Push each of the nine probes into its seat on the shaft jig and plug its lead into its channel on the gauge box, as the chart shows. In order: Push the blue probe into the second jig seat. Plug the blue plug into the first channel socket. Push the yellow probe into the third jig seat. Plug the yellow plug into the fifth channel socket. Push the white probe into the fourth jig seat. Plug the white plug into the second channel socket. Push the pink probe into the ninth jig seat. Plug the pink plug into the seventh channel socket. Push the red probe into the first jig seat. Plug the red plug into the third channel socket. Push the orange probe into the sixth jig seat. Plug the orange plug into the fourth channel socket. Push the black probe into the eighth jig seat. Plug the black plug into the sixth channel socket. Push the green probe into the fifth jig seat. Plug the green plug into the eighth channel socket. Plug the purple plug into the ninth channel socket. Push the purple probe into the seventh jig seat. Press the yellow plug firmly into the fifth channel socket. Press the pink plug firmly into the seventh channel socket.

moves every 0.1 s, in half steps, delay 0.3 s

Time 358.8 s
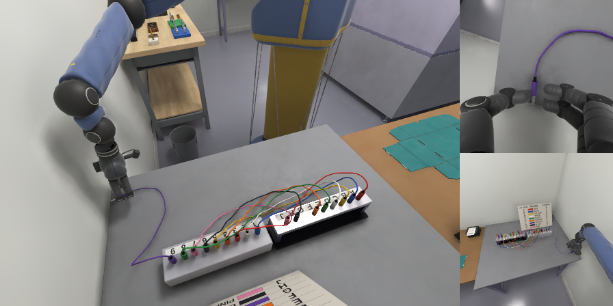C547 R397651352485598491553500415021t500478659i515521660m485521660e412539465

R501520502
R503518501
R503514503
R503512503500500500500
R503508501
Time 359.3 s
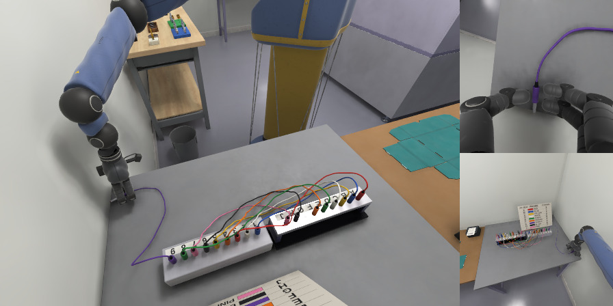C547 R396657352485599491553500415021t500478659i515521660m485521660e413542465

R503504501i500501501
hold
hold
Rt500505500i500497502m500495500
hold
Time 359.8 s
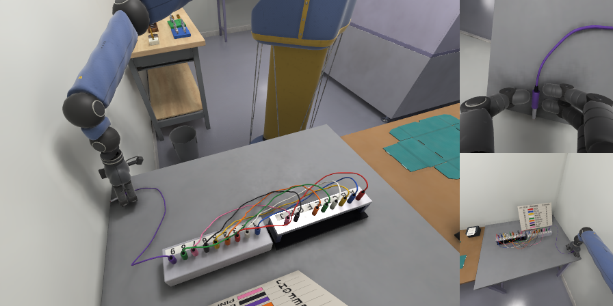C547 R396660353486599491553500415020t500478659i515520658m485521660e414543464

Rt500505500m500494500
Rt500504500i500497502m500494500
Rt500503500i500497502m500494500
Rt500503500i500497502m500494500
Rt500499499i500502501m500499499
Rt500501498i500501500m500499498
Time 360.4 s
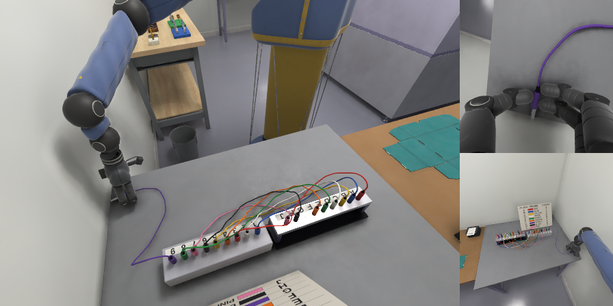C547 R396660352486599491553500415009t500484659i515516658m485515661e414544464

Rt500503497i500499500m500498497
hold
Rt500502499i500499501m500498499
hold
Rt500502499
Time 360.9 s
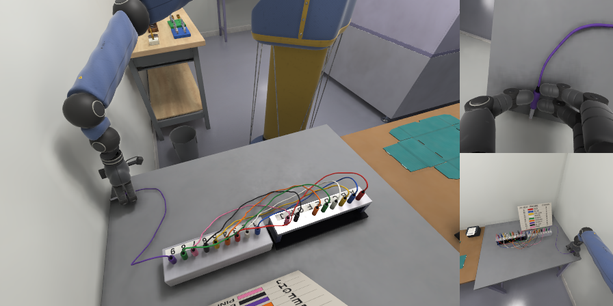C547 R396660353486599491553500415007t500484658i515514658m485512660e414544464

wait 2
R503496501
R503490501
R503480501
R506466499t500503499
R521450497t500502500m500498500e500474489
